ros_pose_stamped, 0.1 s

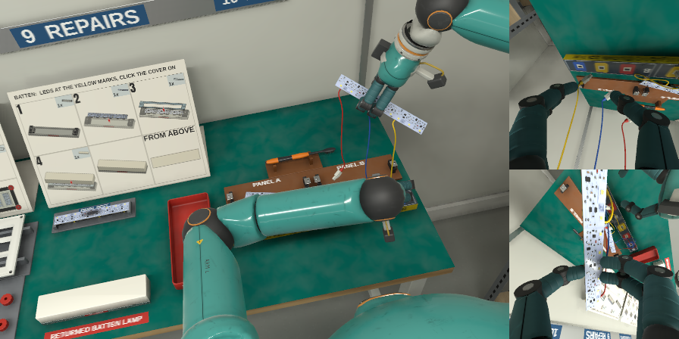R 538 -89 308, 25 30 -92, -83 55 -5, 17, tips 0 -19 129, 12 16 131, -12 14 130. L 449 -97 123, 56 -27 -79, 19 96 -19, 59, tips 0 32 145, 12 -31 147, -12 -57 147. Base. Camera -82 176 910, 65 -3 -76, -17 -98 -10
right_pose: {position: {x: 0.5383, y: -0.0893, z: 0.3076}, orientation: {x: -0.469, y: 0.860, z: 0.073, w: 0.185}}
right_gripper: {position: 0.0172}
right_thumb: {thumb_x: 0.0000, thumb_y: -0.0193, thumb_z: 0.1292}
right_index: {index_x: 0.0115, index_y: 0.0156, index_z: 0.1305}
right_middle: {middle_x: -0.0115, middle_y: 0.0144, middle_z: 0.1304}
left_pose: {position: {x: 0.4493, y: -0.0970, z: 0.1233}, orientation: {x: 0.064, y: 0.943, z: -0.123, w: 0.304}}
left_gripper: {position: 0.0591}
left_thumb: {thumb_x: 0.0000, thumb_y: 0.0322, thumb_z: 0.1455}
left_index: {index_x: 0.0115, index_y: -0.0311, index_z: 0.1466}
left_middle: {middle_x: -0.0115, middle_y: -0.0569, middle_z: 0.1470}
base: {forward: 0.0000, left: 0.0000, turn_left: 0.000}

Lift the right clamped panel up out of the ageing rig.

right_pose: {position: {x: 0.5429, y: -0.0981, z: 0.3085}, orientation: {x: -0.406, y: 0.891, z: 0.056, w: 0.197}}
right_gripper: {position: 0.0023}
right_thumb: {thumb_x: 0.0000, thumb_y: -0.0171, thumb_z: 0.1282}
right_index: {index_x: 0.0115, index_y: 0.0122, index_z: 0.1288}
right_middle: {middle_x: -0.0115, middle_y: 0.0115, middle_z: 0.1288}
left_pose: {position: {x: 0.4485, y: -0.1051, z: 0.1227}, orientation: {x: 0.085, y: 0.936, z: -0.079, w: 0.333}}
left_gripper: {position: 0.0593}
left_thumb: {thumb_x: 0.0000, thumb_y: 0.0320, thumb_z: 0.1454}
left_index: {index_x: 0.0115, index_y: -0.0309, index_z: 0.1465}
left_middle: {middle_x: -0.0115, middle_y: -0.0570, middle_z: 0.1470}
base: {forward: -0.0001, left: 0.0000, turn_left: 0.000}
